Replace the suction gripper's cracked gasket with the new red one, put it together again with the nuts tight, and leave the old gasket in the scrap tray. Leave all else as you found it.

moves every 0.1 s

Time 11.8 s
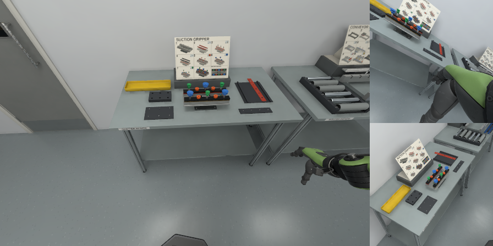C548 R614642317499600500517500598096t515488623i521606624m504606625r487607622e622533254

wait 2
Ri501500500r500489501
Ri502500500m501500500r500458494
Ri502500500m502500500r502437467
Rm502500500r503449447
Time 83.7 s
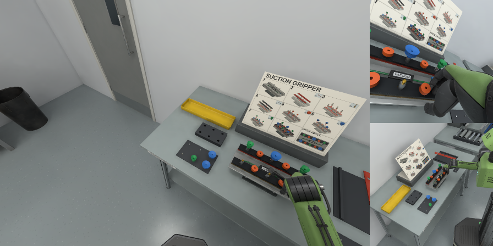C548 R601658303500600500584500555032t513526624i523576626m506569626r490540566e586626217

R477500524500484500500
R486500530500489500500i501488499
R496501529t501499500i500487498m501493498
R510501518500504500500i500497500m501492498
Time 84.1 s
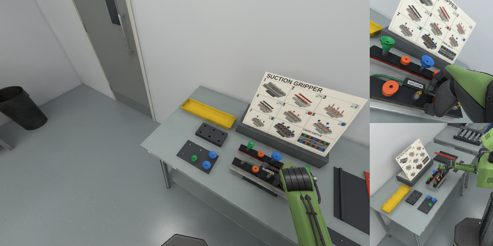C548 R600658312500600500577500564029t515525624i524567625m506570625r490540566e582629223

R522500504500511501500i500501500m500498499
R526500488500516500500
R521500478500516500500m500501500
R509500472500511499500
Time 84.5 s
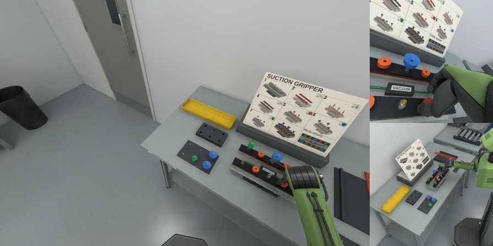C548 R608658308499600501588500547039t526515625i524569625m506569625r490540566e587627223

R498501471t488508499
R488501480500495500500t490512498
R478501495499487500500t497504499
R474500512499483500500t501500500
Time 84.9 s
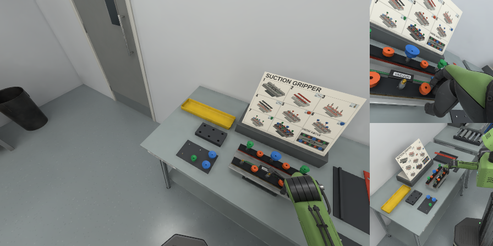C548 R601658303500600500584500555031t513526624i522576626m506569625r490540566e586626217

R477500524500484500500t502498501
R487501529500489500500i501487499
R496501529500496501500i500487499m501492499
R510500518500504501500i500497500m501492499
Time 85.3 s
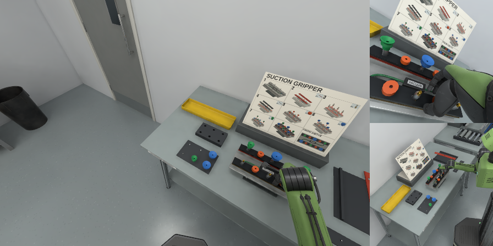C548 R599658313500600500577500564029t515524624i524567625m506570625r490540566e582629223

R522500505500511500500i500501500m500498500
R526500488500515500500
R521500478501516500500m500501500
R509500472500512499500
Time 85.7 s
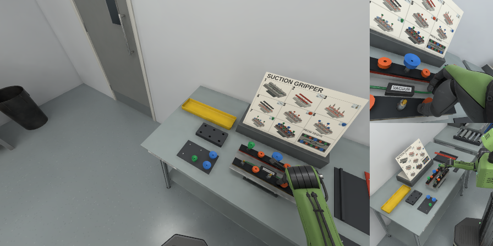C548 R608658308499600501588500547038t526516625i524569625m506569625r490540566e587627223

R499501471t490507499
R488501480499495500500t489511498
R478501494500487500500t497504499
R474500512500483500500t499500500
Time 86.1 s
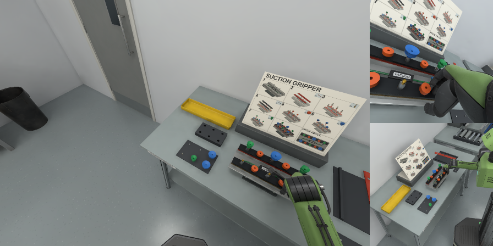C548 R601659302500600500584500555032t513526624i523576626m506569625r490540566e586626217

R477500524500484500500
R486500530500489500500t501499500i501488499
R495500527i500487499m501493499
R507499507500505500500i500497499m501492498
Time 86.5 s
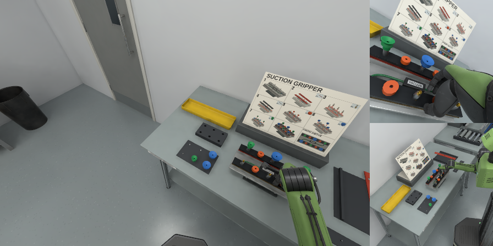C548 R599658312500600500577500564029t514525624i524567625m506570625r490540566e582629223

R514499487500511500500i500501500m500498499
R513500483500509500500
R506500492500504500500m500501501
R500499500
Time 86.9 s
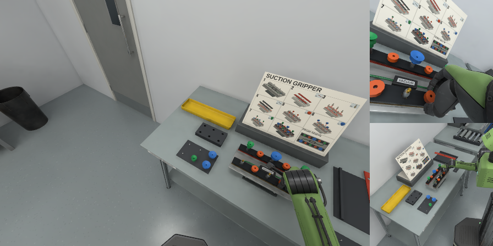C548 R602658308500600500583500556029t514525624i524569625m506569625r490540566e585627222

hold
R498500503500499500500
R493500510500494500500
R490500518500490500500
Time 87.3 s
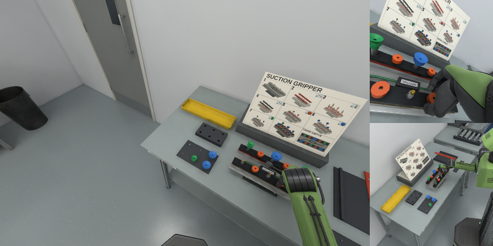C548 R601658310500600500580500560029t514525624i524569625m506569626r490540566e584628223

R500500516500497500500
R515500506500507500500
R523500490500514500500
R520500477500516500500
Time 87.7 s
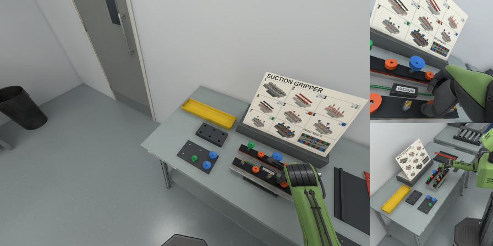C548 R606658311500600500586500551035t523520625i524569625m506569626r490540566e586628225

R510500471500512500500
R499501471t490507500
R487501481500495500500t490511499
R477501494500487500500t497504499
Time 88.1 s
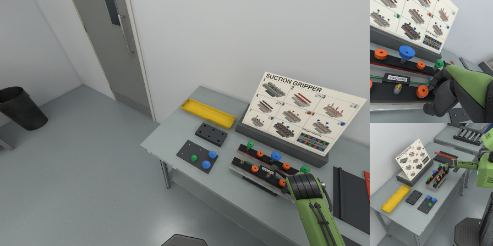C548 R603658302500600500587500549029t514525624i524569625m506569626r490540566e587625218

R474500511500483500500t500501500
R478500523500484500500t502498500
R487500530500489500500i501487499
R496500529i500487498m501493498
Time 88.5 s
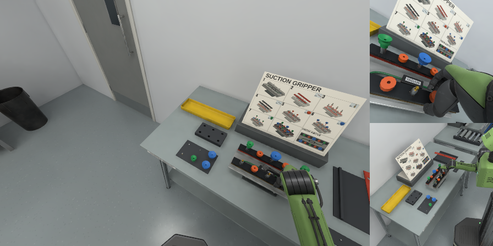C548 R598658310500600500577500564032t515524624i524570625m506573626r490540566e582629221

R510500519500504500500i500496500m501492498
R522501504500511501500i500501500m500498499
R526501488500516500500
R521500477500516500500m500501500
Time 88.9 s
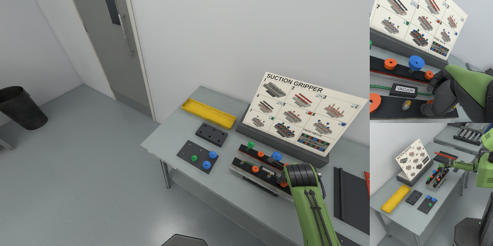C548 R606658311499600501586500551035t524519625i524569625m506569625r490540566e585628226

R509500472499511499500t494504499
R498501471t488508499
R487501481500495500500t490511498
R478501494500487500500t498504500
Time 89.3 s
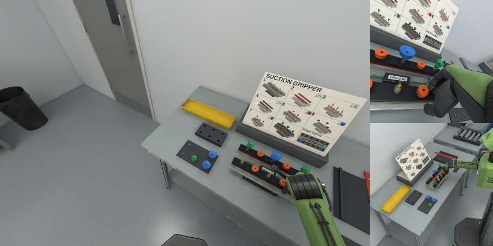C548 R603658302500600500587500549029t513525624i524569625m506569625r490540566e587625218

R475500512500483500500t500500501
R477499524500484500500t502499501
R486500530500489500500i501488499
R496501529500496501500t501499500i500487499m501493499
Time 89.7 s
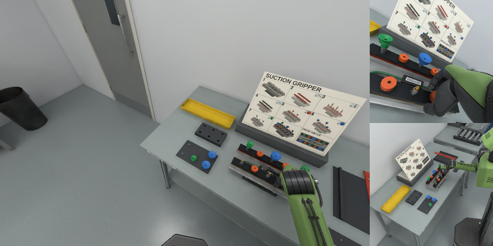C548 R598658310500600500577500564031t515525625i523570625m506573626r490540566e582629221

R511500518500504500500i500497500m501491499
R522500504500511500500m500498500
R526500488501515500500i500502500
R521500478501516500500
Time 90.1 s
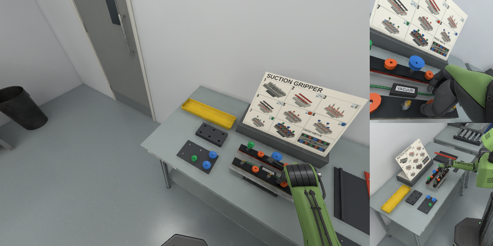C548 R606658311499600501586500551035t524519625i524568625m506569625r490540566e585628225

R509500472499512500500t494504499m500501500
R498501471499505499500t490508499
R488501481500495500500t490512498
R478501494500487500500t497504499
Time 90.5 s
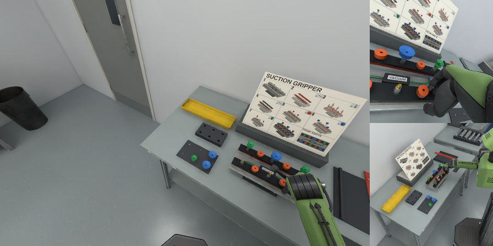C548 R603658302500600500587500549028t514526624i524569625m506569625r490540566e587625218

R474500512500483500500t499500500
R477500524500484500500t502498501
R487500530500489500500i501487499
R497500528i499488498m501492498
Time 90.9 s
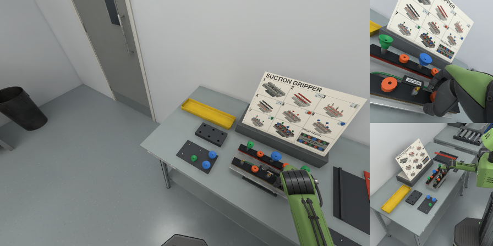C548 R598658310500600500577500564031t515524625i524569625m506572626r490540566e582629221

R512500517500504500500i500497500m501493499
R523500503500511501500i500501501m500498500
R526501488500516500500i500503501
R520500478500516500500m500501500
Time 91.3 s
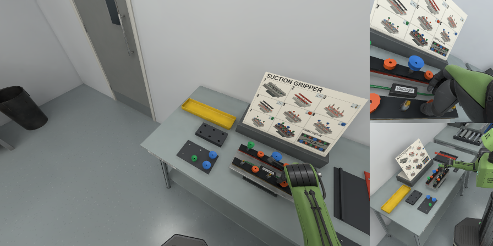C548 R606658311499600501586500551034t524520625i523569626m506568625r490540566e585628225

R508500472499511499500t494503499
R498501471t490508499
R488501482500495500500t493510498
R478501495500487500500t499503500
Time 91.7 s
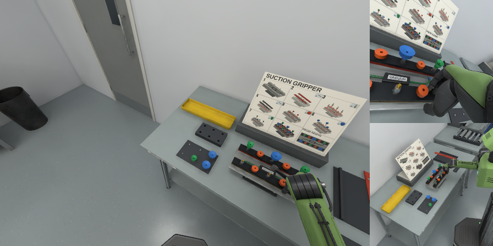C548 R603658302500600500587500550029t514525624i523570626m506569625r490540566e587625218

R474500512500483500500t501500500
R477500523500484500500t502499500
R488500528500490500500t501499500i501487498
R498501524i499489498m501491498
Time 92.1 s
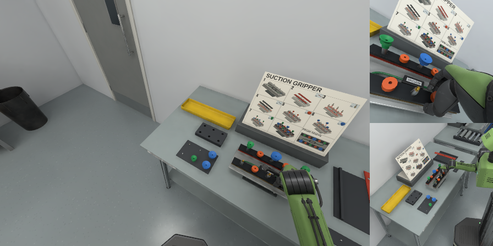C548 R598658310500600500577500564031t515525624i524569625m506572626r490540566e582629221

R508500506500505500500i500498499m500492498
R515499487500511501500i500501500m500498500
R512499484500510500500
Rm500501501
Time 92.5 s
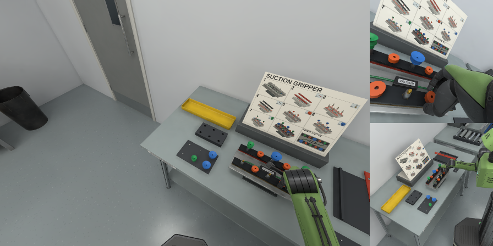C548 R602658308500600500583500555029t515525624i524569625m506568625r490540566e584628222

Rm500501500
hold
R500500501
hold
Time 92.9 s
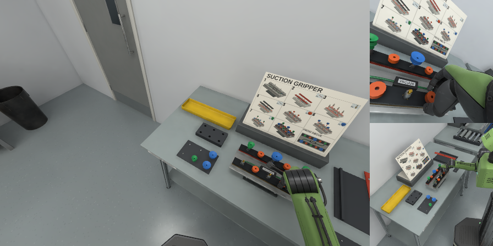C548 R603658308500600500583500555029t515525624i524569625m506569625r490540566e585627221

R501500499
R501501500
R500501500
R500500500
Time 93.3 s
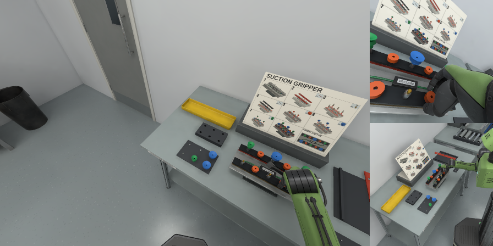C548 R603658307500600500583500555029t515525624i524569625m506569625r490540566e585627221

hold
hold
Rt500505500i500497501m500495500
hold
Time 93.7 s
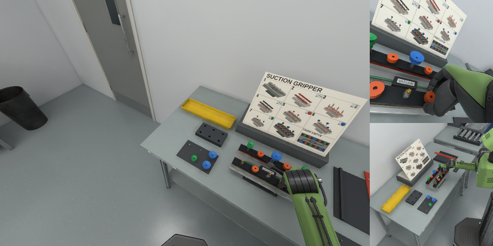C548 R603658308500600500583500555025t515527624i524568626m506567625r490540566e585627221

Rt500505500i500496500m500495500
Rt499500500i500494500m500499500
Ri500494500
Rt500504499i500499499m500498499
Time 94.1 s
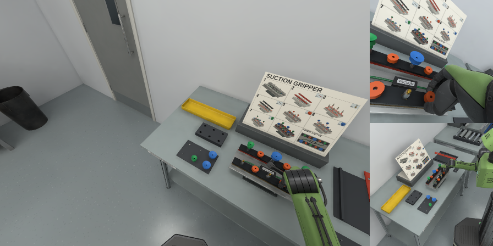C548 R603658308500600500583500555023t515527625i524563626m506565626r490540566e585627221

Rt501510497i499498498m500495498r500500498
Rr500500497
Rt501510498i499496499
Rt501510498i499495499m500494498r500500497
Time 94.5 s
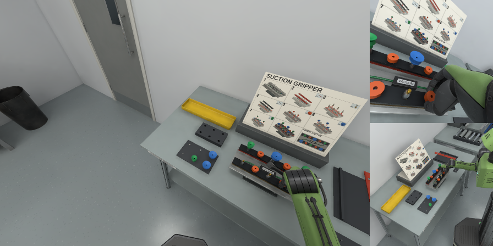C548 R603658308500600500583500555020t515529624i524565625m506565625r490540563e585627221

Rr500500497
hold
Rt501511497i499495499r500500497
hold
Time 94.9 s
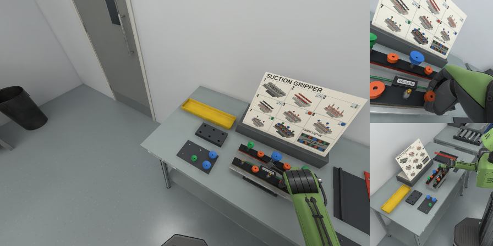C548 R603658308500600500583500555020t515529624i524564625m506565625r490540560e585627221

Rr500501497
R499500500i499494498r500501497
Rt501512497
R499499500m500493498r500501498
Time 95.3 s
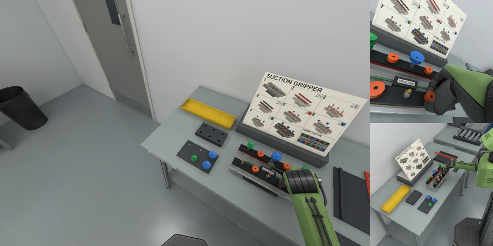C548 R603658307500600500583500555020t515529624i524564625m506565625r490541557e585627221

hold
Rr500502499
Rt501513496
R499497500500501500500m499493497
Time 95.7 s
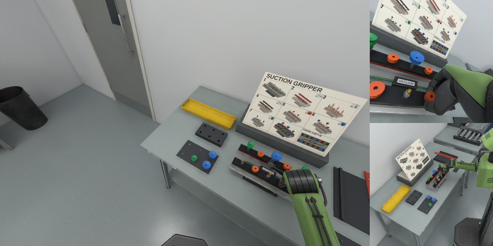C548 R603658307500600500583500555020t515530624i524564625m507565625r490543555e585627221

R499494500i499493498
R500494500500501500500m500492497
hold
hold
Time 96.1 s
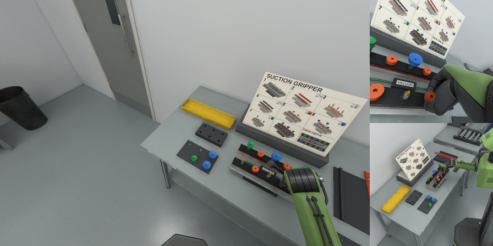C548 R603656307500600500584500554020t515529624i524564625m506564625r490544555e586627222

hold
R499494499500502500500
R499489496500504500500
R498493488500505500500
R498503478500504500500
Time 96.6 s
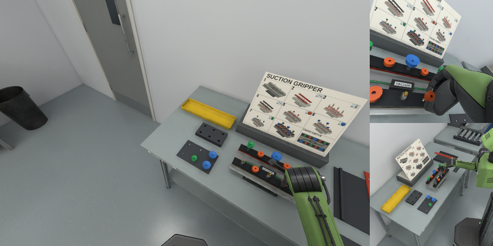C548 R602653305500600500586500550020t515529624i524564625m507564625r490544555e587626221

R497514466
R496521459
R495526457500496500500
R496528462500491500500
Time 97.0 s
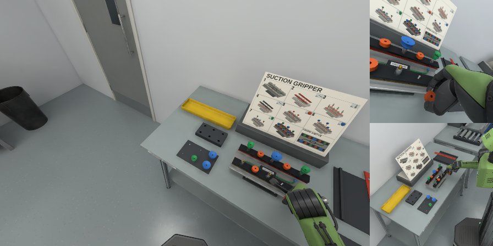C548 R601661290500600500586500550020t515529624i524564625m507564625r490544555e590620204

R497530472500486500500
R498532482500483501500
R498535491500483501500
R499536497499485500500
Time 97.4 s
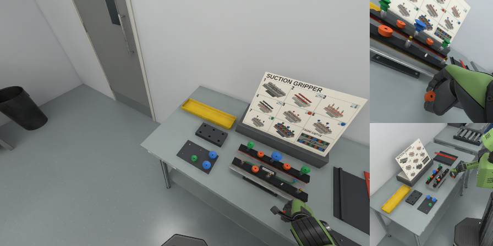C548 R600674282500600500573500568020t515529624i524564625m507564625r490544555e592613191

R499530500500489500500
R499521500500493500500
R499511500
R500503500500499500500
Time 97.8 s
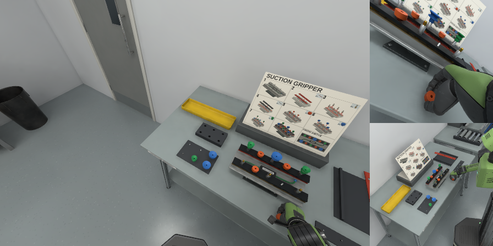C548 R600683281500600499565500576020t515529624i524564625m507564625r490544555e588616191

Rt502514496
hold
Rt501510498i499495499m499495498
Rt500504499i500498499m500498499
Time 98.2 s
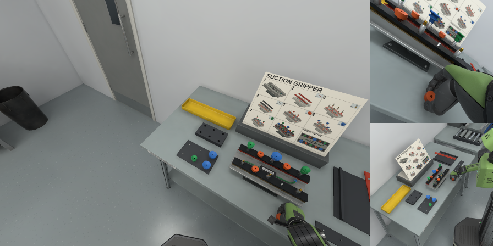C548 R600683281500600500565500576020t516529624i524564625m506564625r490544555e588616190

Rt499499500i500501500m500501500
Rt500498500i500502500m501502500
Rt500497500i500503500m500503500
Rt500496500i500504500m500504500
